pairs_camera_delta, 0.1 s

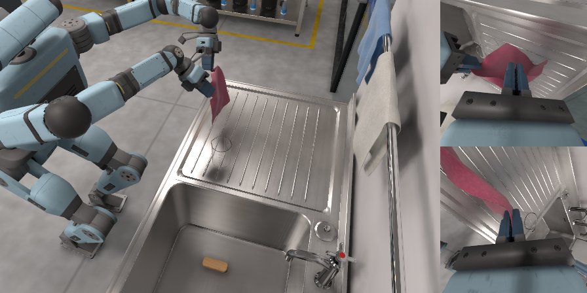R -38 -193 1117, 67 55 50, 54 10 -84, 2. L -47 -300 1204, -3 96 29, 37 -26 89, 2. Camera 1831, 0 -65 -76

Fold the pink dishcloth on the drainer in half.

R: position x=+1 y=+3 z=-1 rotation rx=+0.0 ry=+0.4 rz=+0.5 grip=-2 | L: position x=+1 y=-2 z=+1 rotation rx=-0.1 ry=-0.7 rz=-0.5 grip=-2
